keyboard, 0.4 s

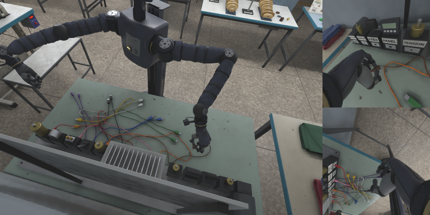R -681 709 621, 84 34 -41, -31 94 15, 10, tips 18 29 107, 18 65 108, 6 43 74, -10 41 66, -22 40 59. L 227 806 299, -23 96 -14, -53 0 85, 1, tips 18 -35 106, 19 -56 107, 7 -45 63, -10 -43 56, -22 -42 50. Base. Camera 862, 4 82 57, 100 -5 0

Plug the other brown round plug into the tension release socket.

L> a30 f7 s13 q15 x1
